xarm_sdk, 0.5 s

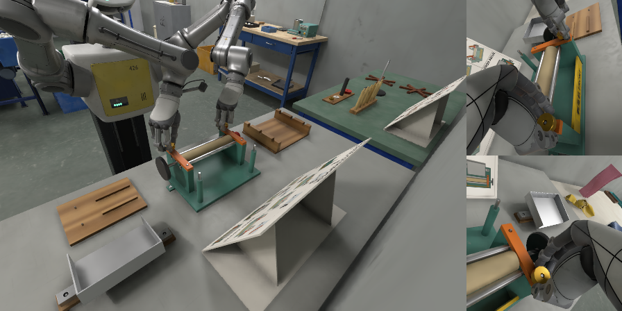R 539 -38 133, 0 -1 -100, 53 -85 0, 22, tips 15 31 134, 26 69 135, 7 71 133, -11 44 68. L 540 178 131, -1 0 -100, -54 84 1, 25, tips 15 -26 134, 26 -66 136, 7 -69 135, -11 -44 71. Base. Camera 1074 -295 554, -55 56 -62, 67 74 7
right.set_servo_cartesian([538.8, -37.8, 132.7, 179.8, 0.4, 32.1])
right.set_gripper_position(184)
right.move_thumb(15.4, 31.2, 134.1)
right.move_index(26.1, 68.7, 135.2)
right.move_middle(6.8, 71.1, 133.4)
right.move_ring(-10.6, 43.5, 68.4)
left.set_servo_cartesian([540.3, 178.3, 131.5, 179.5, -0.7, -147.4])
left.set_gripper_position(203)
left.move_thumb(14.5, -26.2, 134.5)
left.move_index(25.8, -65.7, 135.7)
left.move_middle(7.2, -68.8, 135.4)
left.move_ring(-10.9, -43.5, 71.2)
base.move(0.0, 0.0, 0.0)

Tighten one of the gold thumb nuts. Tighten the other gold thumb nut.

right.set_servo_cartesian([539.5, -38.6, 133.0, 179.9, 0.0, 31.0])
right.set_gripper_position(56)
right.move_thumb(16.4, 49.1, 128.6)
right.move_index(24.0, 57.8, 132.2)
right.move_middle(6.8, 68.1, 132.6)
right.move_ring(-10.6, 44.6, 62.4)
left.set_servo_cartesian([538.8, 178.4, 131.5, 179.8, 0.1, -148.7])
left.set_gripper_position(49)
left.move_thumb(16.3, -47.2, 128.5)
left.move_index(24.5, -57.3, 132.4)
left.move_middle(6.0, -58.2, 131.6)
left.move_ring(-10.9, -43.6, 66.4)
base.move(-0.1, -0.2, 0.0)
